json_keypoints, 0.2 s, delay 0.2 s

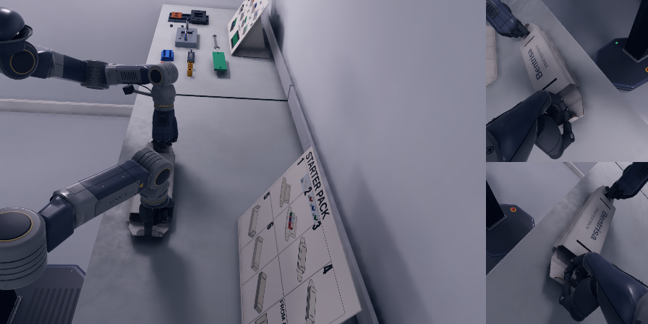R 465 -145 873, -1 -40 -92, 1 92 -40, 0, tips 18 38 106, 22 51 108, 6 43 64, -10 41 57, -21 40 52. L 456 241 872, -2 39 -92, -6 92 40, 0, tips 18 -38 106, 22 -51 108, 7 -43 65, -9 -41 57, -21 -41 52. Base. Camera 571 -805 1634, 12 78 -61, 99 -7 10
{"right": {"points": [466.0, -97.0, 982.6, 464.9, -154.2, 876.6, 465.2, -135.9, 868.6], "thumb": [18.3, 37.6, 105.6], "index": [22.0, 51.3, 107.7], "middle": [6.2, 43.3, 64.3], "ring": [-10.0, 40.6, 57.2], "little": [-21.3, 40.4, 52.0]}, "left": {"points": [458.5, 193.3, 982.3, 454.9, 249.9, 876.0, 456.2, 231.5, 868.1], "thumb": [18.0, -38.1, 105.6], "index": [21.7, -51.4, 108.1], "middle": [6.5, -43.5, 64.6], "ring": [-9.4, -41.0, 57.1], "little": [-21.3, -40.7, 52.1]}, "base": [0.0, 0.0, 0.000]}

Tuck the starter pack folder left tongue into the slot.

{"right": {"points": [465.1, -97.3, 985.3, 464.4, -153.0, 878.6, 464.6, -134.5, 870.7], "thumb": [18.9, 43.4, 102.7], "index": [20.8, 45.0, 103.2], "middle": [6.2, 44.3, 62.5], "ring": [-9.9, 42.4, 56.1], "little": [-21.1, 40.9, 51.6]}, "left": {"points": [458.5, 192.8, 985.1, 455.4, 248.6, 878.5, 456.6, 230.2, 870.7], "thumb": [19.1, -44.1, 102.6], "index": [20.8, -44.4, 103.6], "middle": [6.5, -44.5, 63.2], "ring": [-10.2, -42.8, 55.8], "little": [-21.1, -41.0, 51.8]}}
